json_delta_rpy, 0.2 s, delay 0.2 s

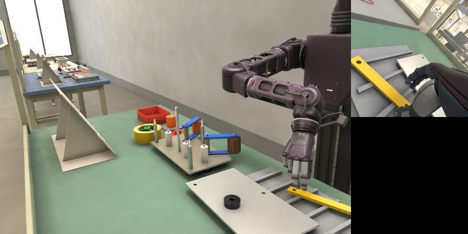R 422 195 64, -2 8 -100, 91 40 1, 45, tips 13 10 105, 21 68 105, 5 67 105, -8 34 52, -18 34 46. Base. Camera 967 615 445, -42 -86 -30, -89 46 -7

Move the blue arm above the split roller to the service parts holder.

{"arm": {"position": {"x": 3.8, "y": -44.9, "z": 10.0}, "rotation": {"roll": -0.4, "pitch": 0.0, "yaw": 4.8}, "ring": {"ring_x": 0.0, "ring_y": 0.0, "ring_z": 1.1}}}
